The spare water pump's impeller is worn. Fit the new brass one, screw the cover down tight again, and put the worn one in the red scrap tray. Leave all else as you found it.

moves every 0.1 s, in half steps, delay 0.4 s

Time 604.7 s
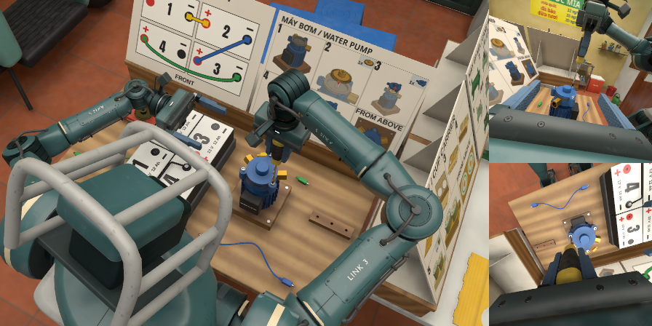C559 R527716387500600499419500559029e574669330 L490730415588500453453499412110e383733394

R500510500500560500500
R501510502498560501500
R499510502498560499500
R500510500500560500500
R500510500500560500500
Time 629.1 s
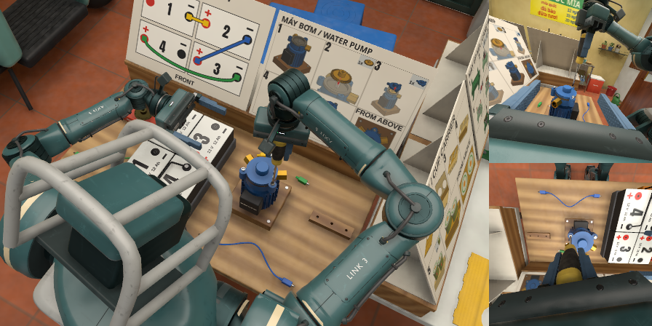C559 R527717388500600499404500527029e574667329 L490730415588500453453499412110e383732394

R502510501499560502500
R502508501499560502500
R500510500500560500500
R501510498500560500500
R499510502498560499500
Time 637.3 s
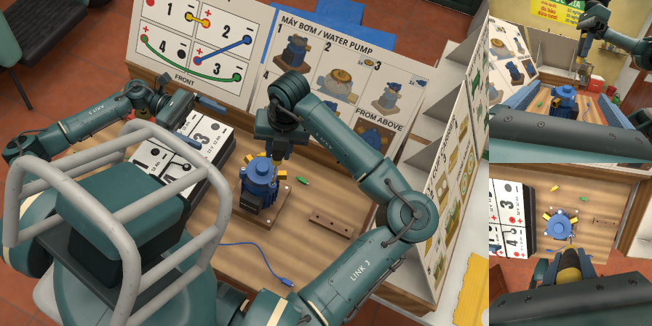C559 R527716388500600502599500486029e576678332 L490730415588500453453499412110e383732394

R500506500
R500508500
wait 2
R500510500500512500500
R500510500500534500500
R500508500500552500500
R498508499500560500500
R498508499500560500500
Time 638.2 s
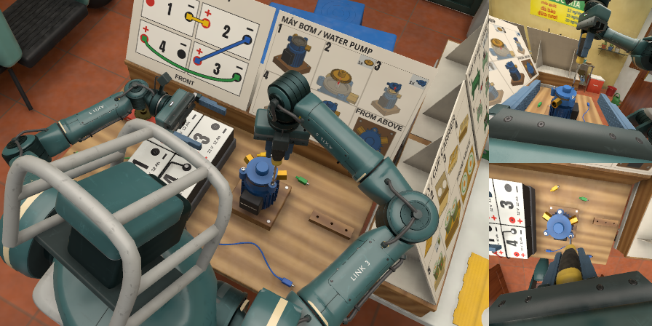C559 R527717388500600502599500486029e576678332 L490730415588500453453499412110e383732394

R502508501499560502500
R502508501499560502500
R502508501499560502500
R498510499500560500500
R498510499500560500500
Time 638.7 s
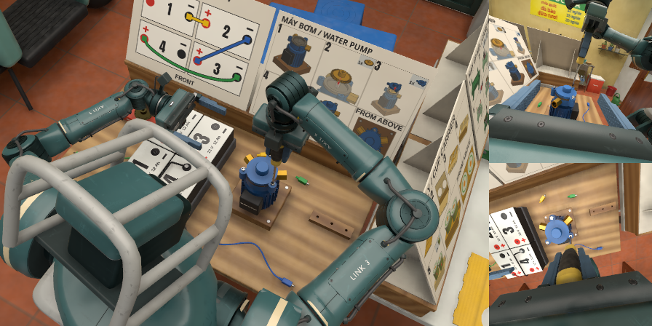C559 R526717388501600502584500446029e575677332 L490730415588500453453499412110e383732394

R502508501499558502500
R500508500499560502500
R500508500499560502500
R498510499500558500500
R502510501499560502500
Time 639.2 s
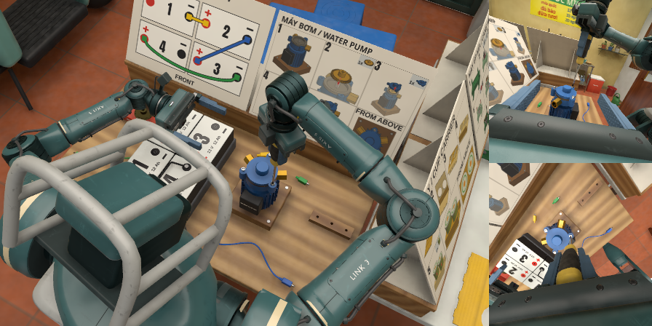C559 R527717388502600502544501410029e575676332 L490730415588500453453499412110e383732394

R502508501499560502500
R502508501499560502500
R498510499500560500500
R498508499500560500500
R498508499500558500500
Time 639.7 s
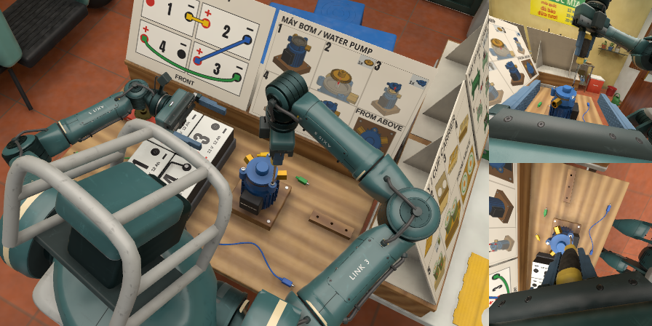C559 R527717388501600501486501401029e575674331 L490730415588500453453499412110e383732394

R502510501499558502500
R502510501499560502500
R498508499500560500500
R500508500500560500500
R500510500500560500500
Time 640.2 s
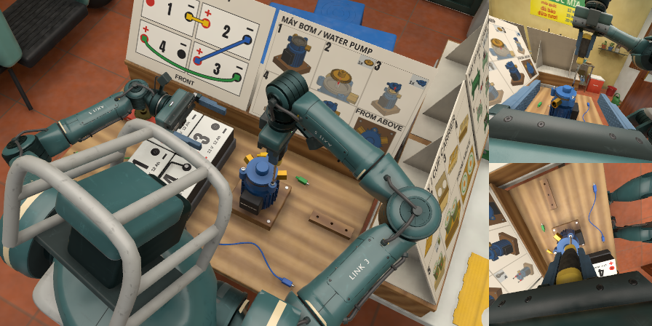C559 R527717387502600500437501422029e575673331 L490730415588500453453499412110e383732394

R502510501499560502500
R502508499499560502500
R499508502498560499500
R499508502498560499500
R501510498500560500500
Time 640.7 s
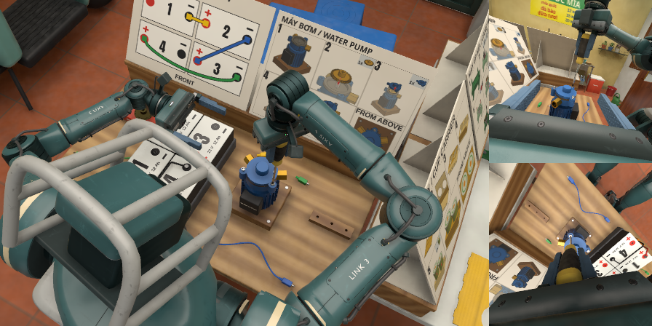C559 R527717387501600500408501462029e575671331 L490730415588500453453499412110e383732394

R500510500500560500500
R501508498500558500500
R499508502498560499500
R501510498500560500500
R501510498500560500500
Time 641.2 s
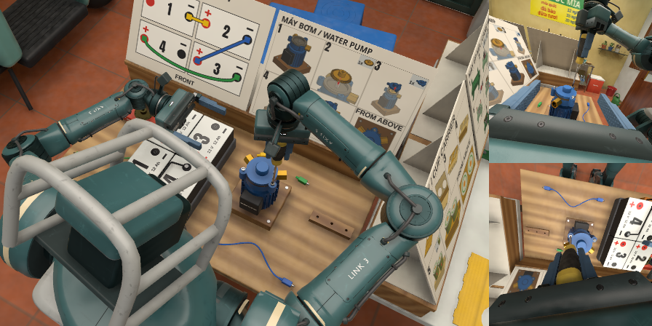C559 R527717387500600499401500515029e575670330 L490730415588500453453499412110e383732394

R502510499499560502500
R501510502498560501500
R499508502498560499500
R500510500498560499500
R501510498500560500500
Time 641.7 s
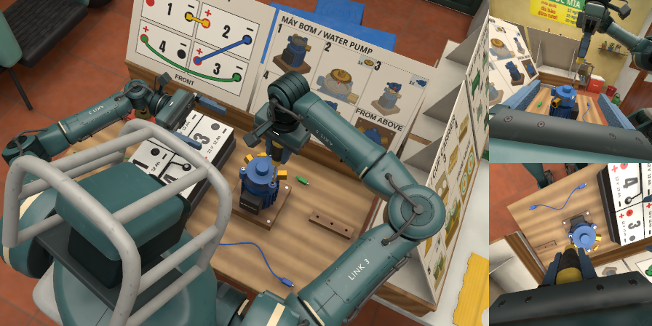C559 R527717387500600500423500564029e575668329 L490730415588500453453499412110e383732394

R501508498500558500500
R499510502498560499500
R502510501498560501500
R499510502498562499500
R501504498500548500500
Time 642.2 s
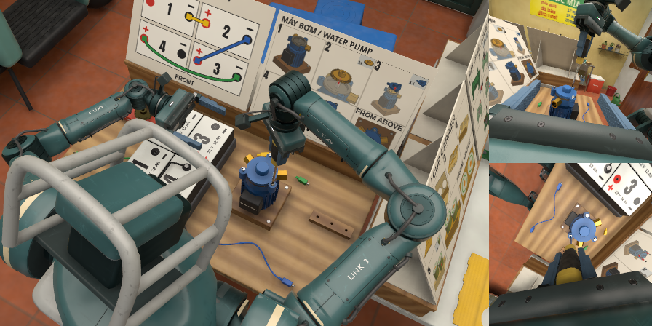C559 R527717387499600500467499594029e574666328 L490730415588500453453499412110e383732394

R501498498
R500500500500494500500
hold
hold
hold
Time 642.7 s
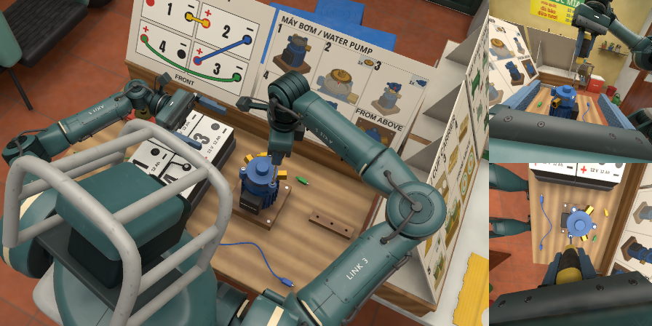C559 R527717387499600501516499599029e573663328 L490730415588500453453499412110e383732394

hold
R500502500
R500506500
R500512500
R500516500
hold
R501518502
hold
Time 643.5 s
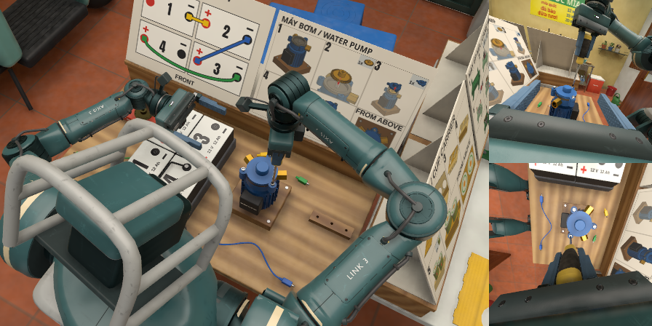C559 R527717387499600501514499599029e573663328 L490730415588500453453499412110e383732394

hold
hold
R500516500500504500500
R500516500500508500500
R502516501499508502500
